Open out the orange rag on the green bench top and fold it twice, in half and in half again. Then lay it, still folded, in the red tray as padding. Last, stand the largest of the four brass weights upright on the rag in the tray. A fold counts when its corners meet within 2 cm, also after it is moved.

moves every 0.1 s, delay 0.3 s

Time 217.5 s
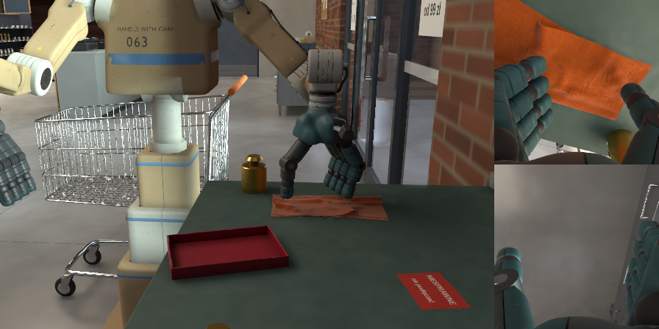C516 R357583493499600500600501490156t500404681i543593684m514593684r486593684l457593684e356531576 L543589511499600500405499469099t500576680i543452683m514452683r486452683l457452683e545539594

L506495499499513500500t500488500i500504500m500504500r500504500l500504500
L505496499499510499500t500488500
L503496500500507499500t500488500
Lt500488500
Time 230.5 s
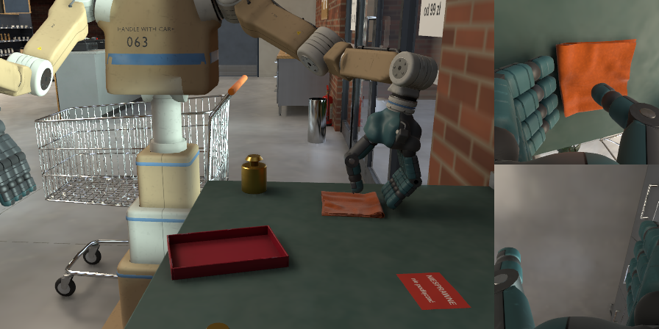C516 R357583493499600500600501490156t500404681i543593684m514593684r486593684l457593684e356531576 L573589508477597503404477514049t500535680i543460683m514460683r486460683l457460683e551518582

L497497504491541499500
L497498504491543498500
L497498504491544498500
L497498504491544498500
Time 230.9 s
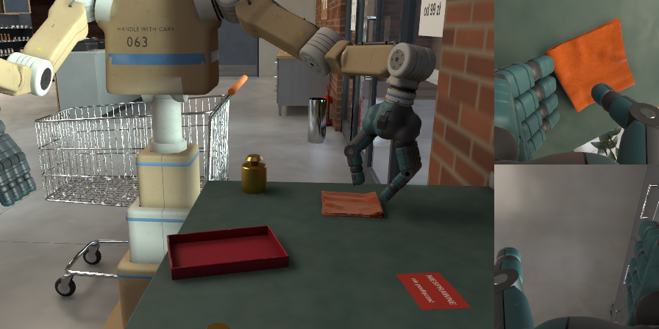C516 R357583493499600500600501490156t500404681i543593684m514593684r486593684l457593684e356531576 L573586508479598502423482561049t500535680i543460683m514460683r486460683l457460683e553519584

L496497503492544498500
L497498503493543498500
L497498502493543499500
L497499503493544498500
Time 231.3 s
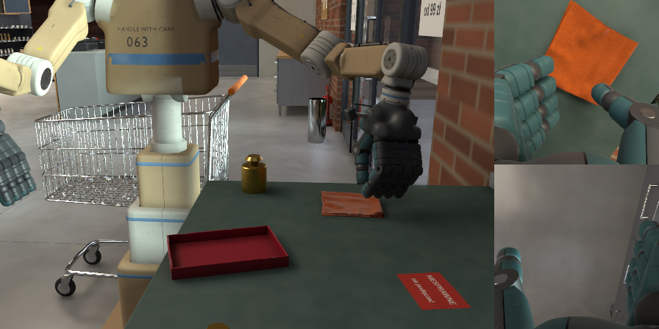C516 R357583493499600500600501490156t500404681i543593684m514593684r486593684l457593684e356531576 L572586509484599502477495597049t500535680i543460683m514460683r486460683l457460683e554522587

L497499503494544498500
L497498503495544498500
L496497503495544498500
L496498503495544498500
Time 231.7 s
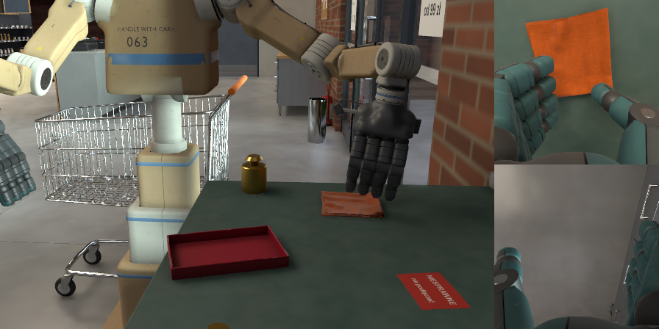C516 R357583493499600500600501490156t500404681i543593684m514593684r486593684l457593684e356531576 L572586509487599501534503594049t500535680i543460683m514460683r486460683l457460683e554523589

L497499503495544498500
L498499503496542498500
L498498503497538498500
L497497502498528498500
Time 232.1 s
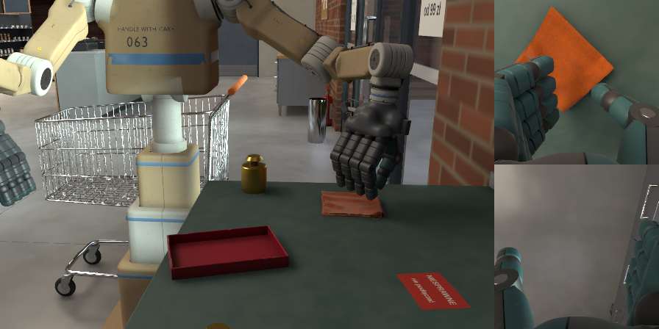C516 R357583493499600500600501490156t500404681i543593684m514593684r486593684l457593684e356531576 L571586510491600501589507544049t500535680i543460683m514460683r486460683l457460683e554525591

L497498502498518499500
L498498502499509499500
L500498502
hold
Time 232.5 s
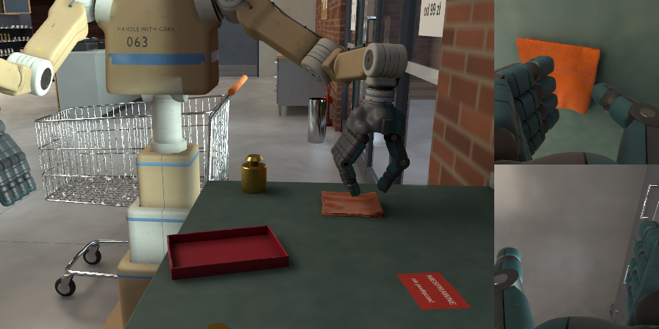C516 R357583493499600500600501490156t500404681i543593684m514593684r486593684l457593684e356531576 L570586510494600501600506499049t500535680i543460683m514460683r486460683l457460683e554526591

hold
hold
hold
hold
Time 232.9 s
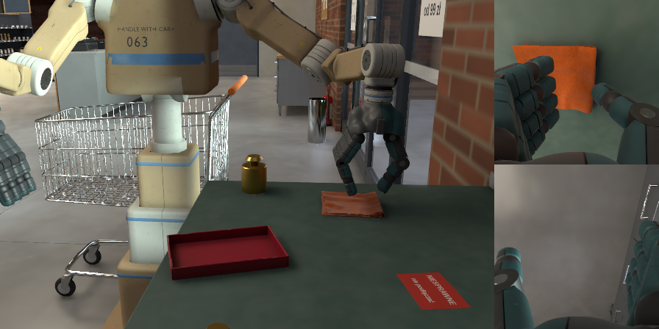C516 R357583493499600500600501490156t500404681i543593684m514593684r486593684l457593684e356531576 L570586510495600501599505490049t500535680i543460683m514460683r486460683l457460683e554526592

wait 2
L500500501t500502500i500505500m500505500r500505500l500505500
L500502501
L500506500i500505500m500505500r500505500l500505500
L500508500t500499500i500499500m500499500r500499500l500499500
L499510500t500501500i500502500m500502500r500502500l500502500
L499509500
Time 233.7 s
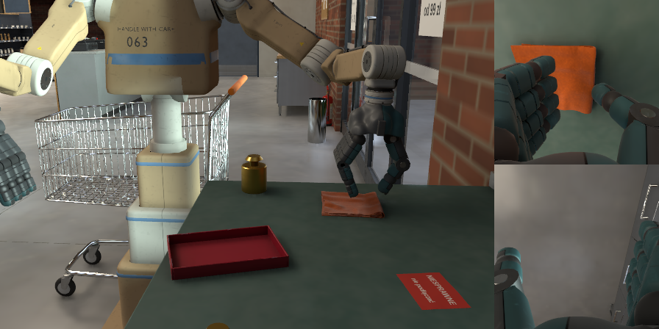C516 R357583493499600500600501490156t500404681i543593684m514593684r486593684l457593684e356531576 L571588510495600501599505491046t500536680i543464683m514464683r486464683l457464683e553527591

L500508501
L500506501
L499504501
hold
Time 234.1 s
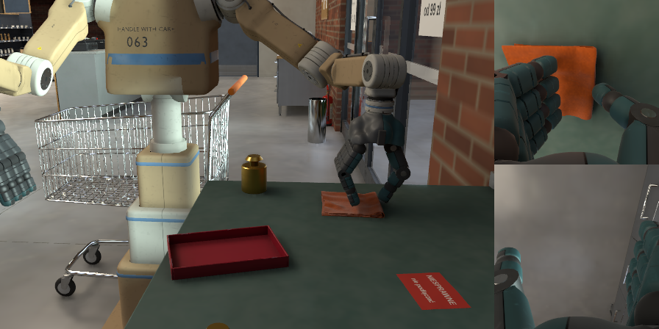C516 R357583493499600500600501490156t500404681i543593684m514593684r486593684l457593684e356531576 L571593509495600501599505491045t500536680i543465683m514465683r486465683l457465683e552528590

L498499502
hold
L499499502
hold
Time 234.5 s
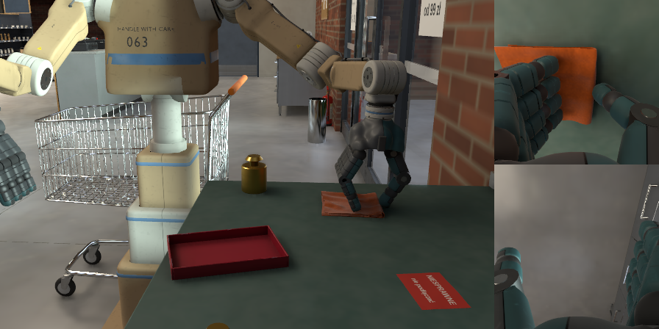C516 R357583493499600500600501490156t500404681i543593684m514593684r486593684l457593684e356531576 L571595509495600501599505491045t500537680i543466683m514466683r486466683l457466683e551528590

Li500509500m500509500r500509500l500509500
Li500516496m500516496r500516496l500516496
Lt500486501i500516496m500516496r500516496l500516496
Lt500485500i500516495m500516495r500516495l500516495
Li500513496m500513496r500513496l500513496
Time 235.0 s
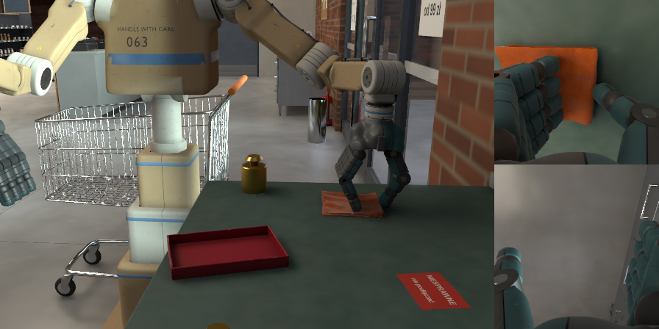C516 R357583493499600500600501490156t500404681i543593684m514593684r486593684l457593684e356531576 L571595509496600501599504491041t500537680i543470683m514470683r486470683l457470683e551528590

Lt500491500i500512497m500512497r500512497l500512497
Lt500494500i500511497m500511497r500511497l500511497
Lt500494501i500511497m500511497r500511497l500511497
Lt500495500i500509497m500509497r500509497l500509497
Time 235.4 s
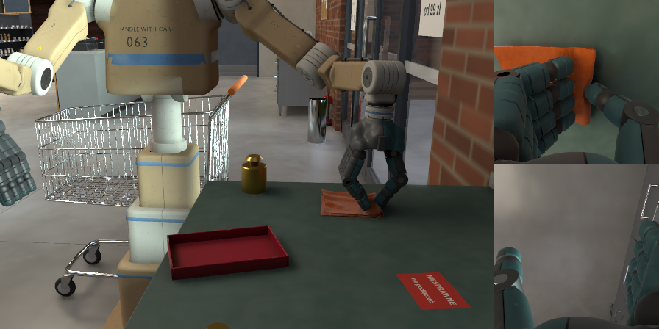C516 R357583493499600500600501490156t500404681i543593684m514593684r486593684l457593684e356531576 L571595509496600500599504491011t500525681i543488678m514488678r486488678l457488678e551528590

hold
Lt500498500
Lt500497500i500502499m500502499r500502499l500502499
hold
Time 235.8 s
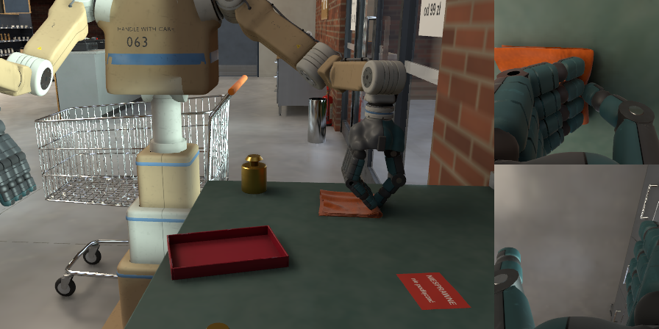C516 R357583493499600500600501490156t500404681i543593684m514593684r486593684l457593684e356531576 L571595509496600500599504491000t500520681i543500675m514500675r486500675l457500675e551528590

hold
L498495502
L498491502
L499487502t500497499
L500487503
L499491503
L499496502
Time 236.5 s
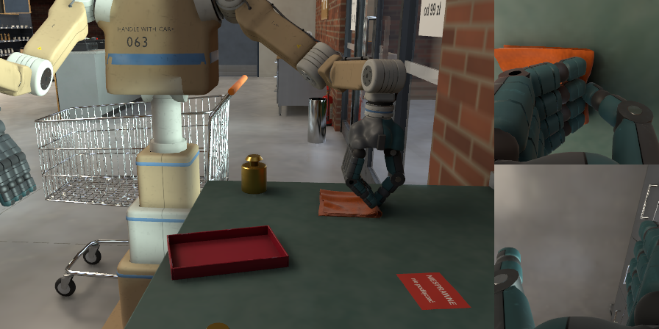C516 R357583493499600500600501490156t500404681i543593684m514593684r486593684l457593684e356531576 L571594509495600501599505491000t500520682i543501674m514501674r486501674l457501674e551528590

hold
hold
L497497502t500501499i500481509m500482508r500482508l500481509
L495497502500500499500t500507498i500476509m500479509r500479509l500476509
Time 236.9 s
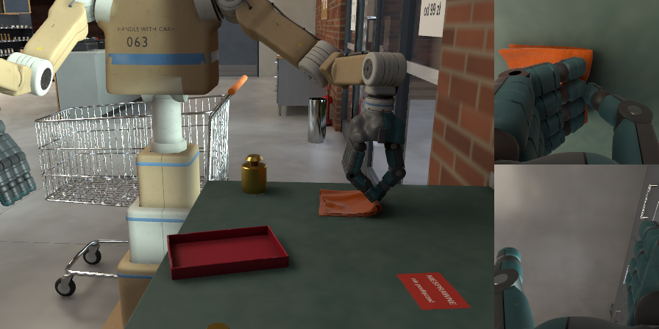C516 R357583493499600500600501490156t500404681i543593684m514593684r486593684l457593684e356531576 L571591509495600501599505491000t500520681i543501674m514501674r486501674l457501674e552527590

L494497502500500497500t500514499i500472508m500471509r500473509l500472508
L493497502499500497500t500517499i500477503m500478503r500479503l500477503
L494497502499500498500m500484501r500484501
L496497502500500498500
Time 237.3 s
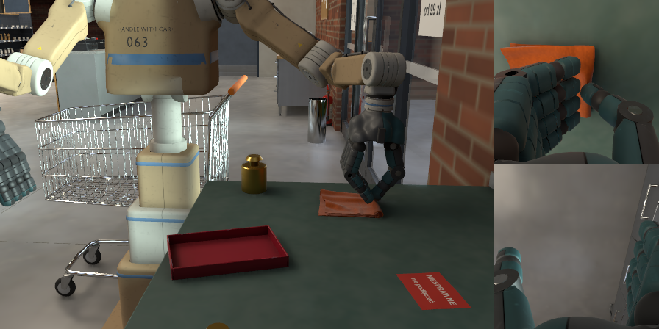C516 R357583493499600500600501490156t500404681i543593684m514593684r486593684l457593684e356531576 L570591509496600501599504491011t500522680i543485682m514485682r486485682l457485682e552528591

L497497501t500504500m500496500r500496500
Lr500499500
hold
hold
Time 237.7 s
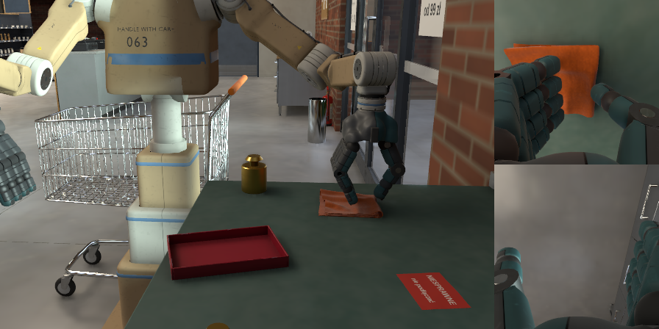C516 R357583493499600500600501490156t500404681i543593684m514593684r486593684l457593684e356531576 L568591509500600500600500490043t500535680i543467684m514467684r486467684l457467684e552529591

L499499502
L499501502
L499504502
L499506502
L499506502
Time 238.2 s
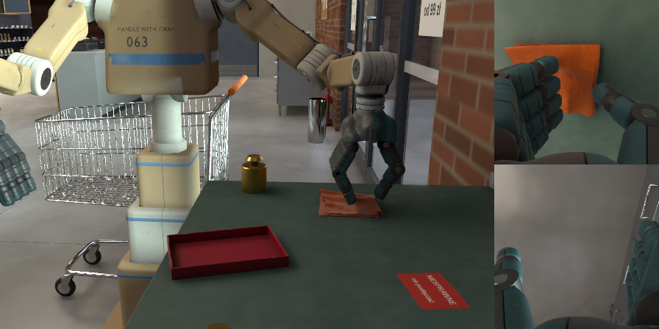C516 R357583493499600500600501490156t500404681i543593684m514593684r486593684l457593684e356531576 L568591509500600500600500491044t500536680i543466684m514466684r486466684l457466684e552529591

L499506502
L499503502
L499501502
hold
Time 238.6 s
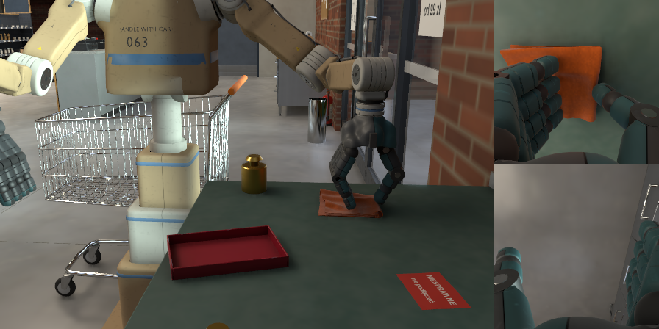C516 R357583493499600500600501490156t500404681i543593684m514593684r486593684l457593684e356531576 L568594509500600500600500491044t500536680i543466684m514466684r486466684l457466684e550531591

hold
hold
Lt500486502i500507502m500507502r500507502l500507502
Lt500482499i500516496m500516496r500516496l500516496
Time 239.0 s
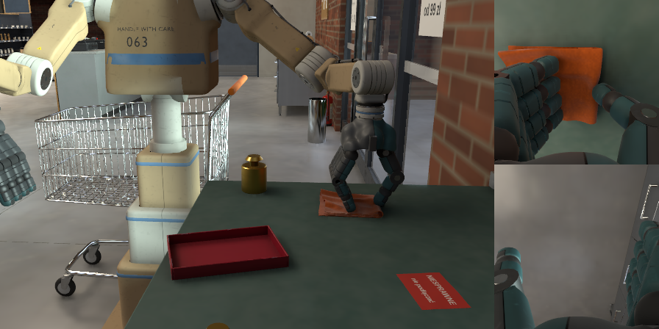C516 R357583493499600500600501490156t500404681i543593684m514593684r486593684l457593684e356531576 L568595509499600500600501490044t500536680i543467683m514467683r486467683l457467683e550531591

Lt500482498i500516495m500516495r500516495l500516495
Lt500480496i500516495m500516495r500516495l500516495
Lt500480495i500514496m500514496r500514496l500514496
Lt500481494i500512497m500512497r500512497l500512497
Lt500483494i500512496m500512496r500512496l500512496
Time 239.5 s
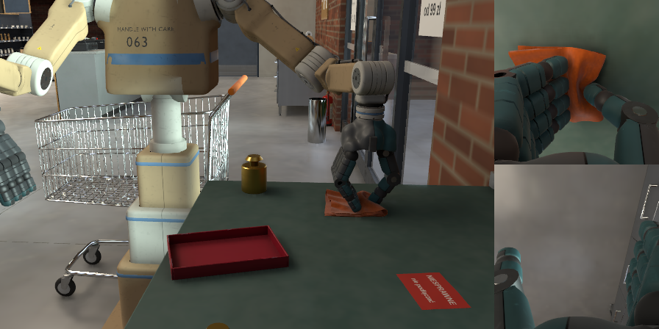C516 R357583493499600500600501490156t500404681i543593684m514593684r486593684l457593684e356531576 L568596509500600500600501490016t500522680i543481680m514481680r486481680l457481680e550531591

Lt500487496i500512496m500512496r500512496l500512496
Lt500488496i500512496m500512496r500512496l500512496
Li500513495m500513495r500513495l500513495
Lt500480492i500513495m500513495r500513495l500513495
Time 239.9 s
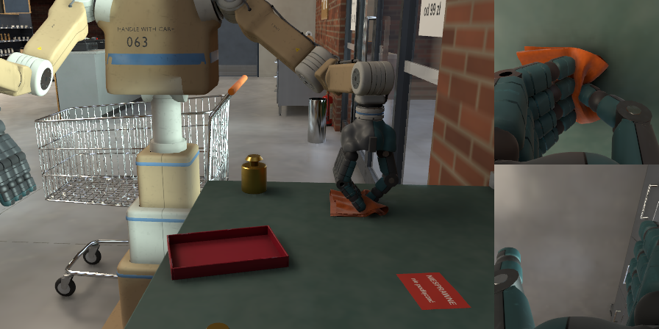C516 R357583493499600500600501490156t500404681i543593684m514593684r486593684l457593684e356531576 L568596509500600500600500490001t500515679i543488679m514488679r486488679l457488679e550531591

Lt500478490
Lt500477490
Ll500510495
hold
hold
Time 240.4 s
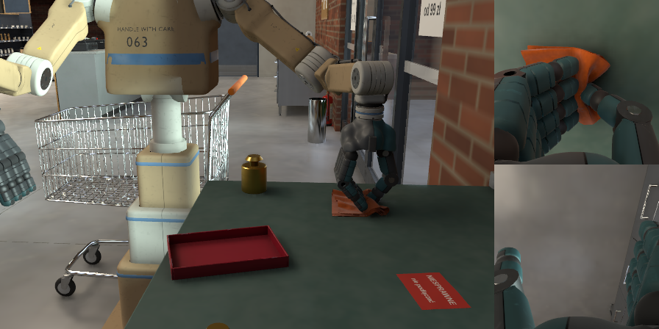C516 R357583493499600500600501490156t500404681i543593684m514593684r486593684l457593684e356531576 L568595509500600500600500490000t500518681i543492679m514492679r486492679l457492679e550531591

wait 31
L499498501
L498495501
L496491501
L495485502
L493480502
L491477501
L489475500
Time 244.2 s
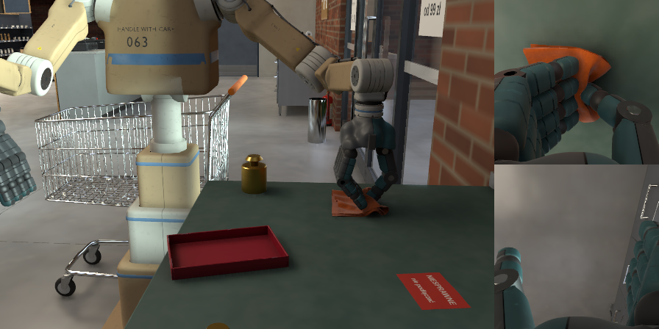C516 R357583493499600500600501490156t500404681i543593684m514593684r486593684l457593684e356531576 L567593509500600500600500490000t500518681i543492679m514492679r486492679l457492679e551531592

L488473500
L486473500
L486474500
L486476500
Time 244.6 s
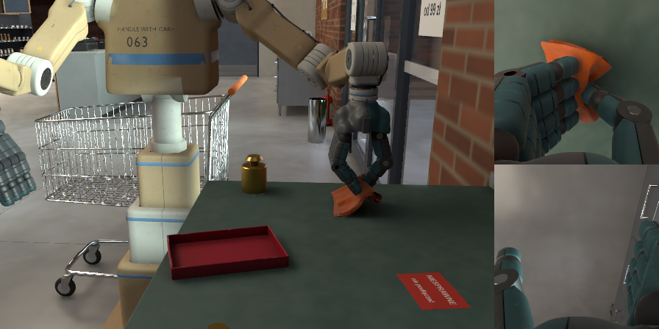C516 R357583493499600500600501490156t500404681i543593684m514593684r486593684l457593684e356531576 L563583509500600500600500491000t500518681i543492679m514492679r486492679l457492679e552528591

L489481500
L493487501
L497493501
hold
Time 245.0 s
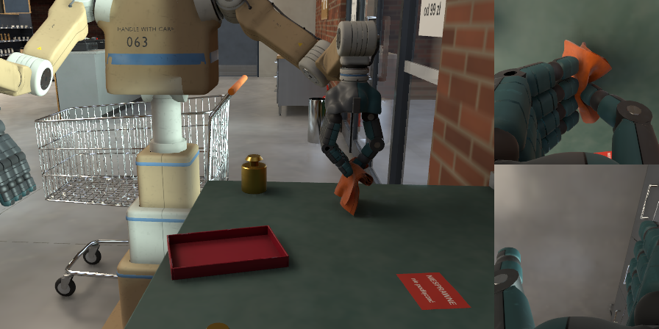C516 R357583493499600500600501490156t500404681i543593684m514593684r486593684l457593684e356531576 L558574508500600500600500491000t500518681i543492679m514492679r486492679l457492679e553527590

L499498502
hold
hold
hold
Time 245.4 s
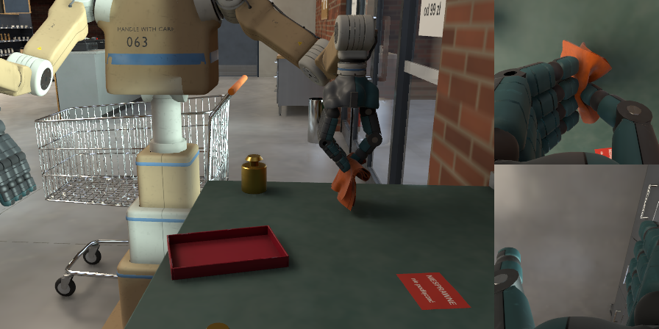C516 R357583493499600500600501490156t500404681i543593684m514593684r486593684l457593684e356531576 L557572508500600500600500491000t500518681i543492679m514492679r486492679l457492679e552526589

hold
hold
hold
L495497497499496500500
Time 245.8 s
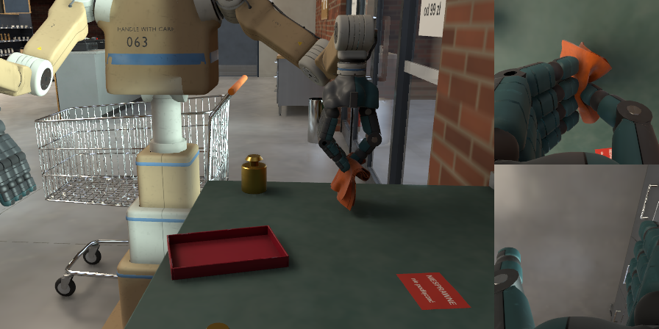C516 R357583493499600500600501490156t500404681i543593684m514593684r486593684l457593684e356531576 L557572508500600500600500491000t500518681i543492679m514492679r486492679l457492679e552526589

L490496491498491500500
L483494482496484499500
L476493476495478499500
L472492472494475500500
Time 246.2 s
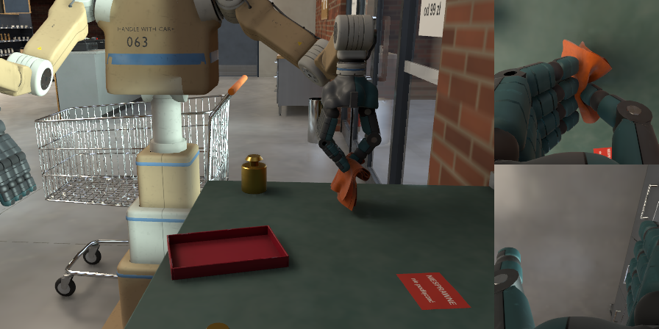C516 R357583493499600500600501490156t500404681i543593684m514593684r486593684l457593684e356531576 L556572506500600499600500495000t500518681i543492679m514492679r486492679l457492679e552526589

L471492470493474500500
L472492469493473501500
L471493469493473502500
L471492469493473503500
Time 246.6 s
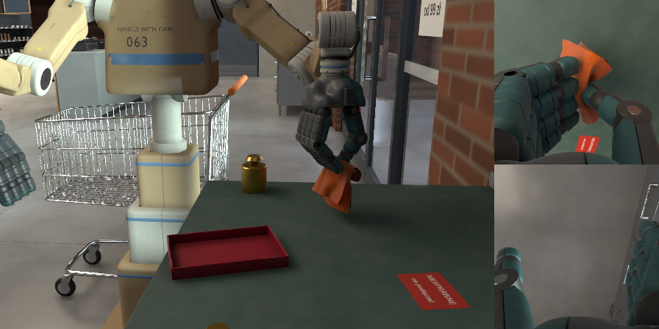C516 R357583493499600500600501490156t500404681i543593684m514593684r486593684l457593684e356531576 L544570493502600491595501532000t500518681i543493679m514493679r486493679l457493679e542528580

L471492470492473503500
L472492470492474503500
L471493469491474504500
L471494467489476504500
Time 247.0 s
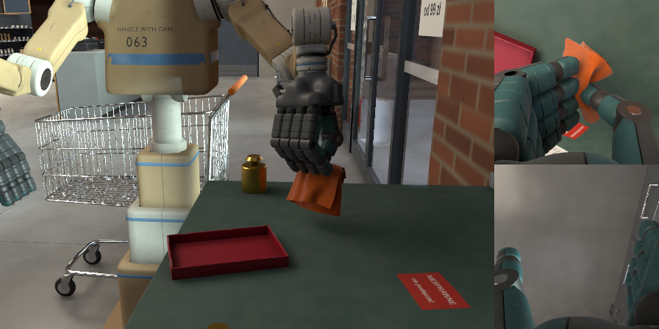C516 R357583493499600500600501490156t500404681i543593684m514593684r486593684l457593684e356532576 L532567479504598483573509567000t500518681i543493679m514493679r486493679l457493679e531527571

L472497466486478504500
L472498464484479504500
L472499464483480504500
L472499463482482505500
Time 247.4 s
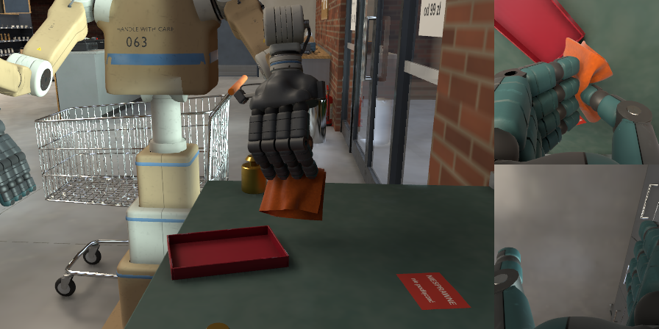C516 R357583493499600500600501490156t500404681i543593684m514593684r486593684l457593684e356532576 L521566466506596472547522585000t500518681i543493679m514493679r486493679l457493679e522525566

L473500463482482506500
L473499463482483507500
L473499464482484508500
L475501467482485508500
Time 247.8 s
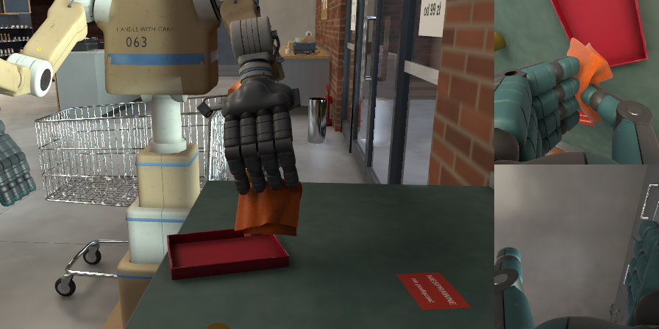C516 R357583493499600500600501490156t500404681i543593684m514593684r486593684l457593684e356532576 L508567446511586450515548586000t500518681i543493679m514493679r486493679l457493679e508526562

L478503472484487508500
L485507483489492505500
L491510493493496503500
L497510501496498502500
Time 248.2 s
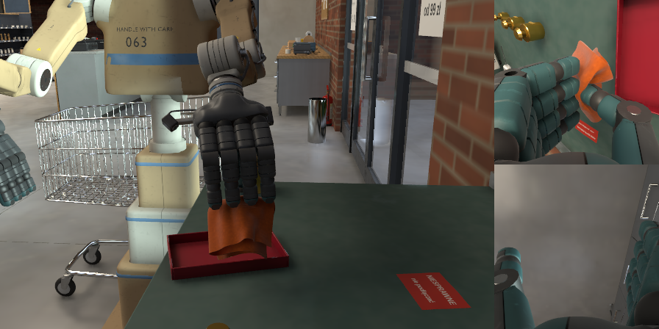C516 R357583493499600500600501490156t500404681i543593684m514593684r486593684l457593684e356532576 L498567432514575435492566575000t500518681i543493679m514493679r486493679l457494679e499523559

L500507504
hold
L501499505
hold
